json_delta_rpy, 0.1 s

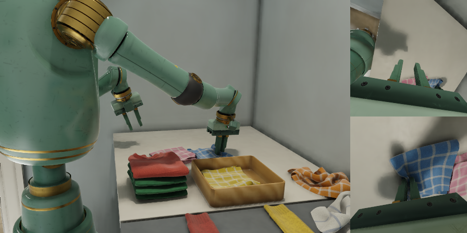R 567 -173 817, -5 12 -99, -97 23 7, 8. L 360 92 892, 35 -2 -94, 89 -30 34, 30. Base. Camera -233 -977 1222, 58 78 -24, 81 -59 1

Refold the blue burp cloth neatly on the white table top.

{"right": {"position": {"x": 0.4, "y": -0.1, "z": 5.6}, "grip": 0.04}}
